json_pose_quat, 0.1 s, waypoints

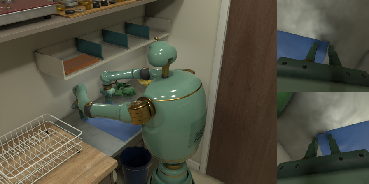R 627 -105 873, -4 0 -100, -100 0 4, 31. L 624 144 873, -4 0 -100, 100 0 -4, 32. Base. Camera -631 1153 1919, 54 -69 -48, -79 -61 -1
{"right": {"position": [0.627, -0.105, 0.873], "rotation": [0.015, 0.708, -0.706, -0.015], "gripper": 0.031}, "left": {"position": [0.624, 0.144, 0.873], "rotation": [0.014, -0.708, -0.706, 0.014], "gripper": 0.032}, "base": [0.000, 0.000, 0.000]}

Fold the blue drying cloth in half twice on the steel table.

{"right": {"position": [0.624, -0.105, 0.872], "rotation": [0.013, 0.707, -0.707, -0.015], "gripper": 0.021}, "left": {"position": [0.621, 0.143, 0.871], "rotation": [0.012, -0.707, -0.707, 0.014], "gripper": 0.022}}
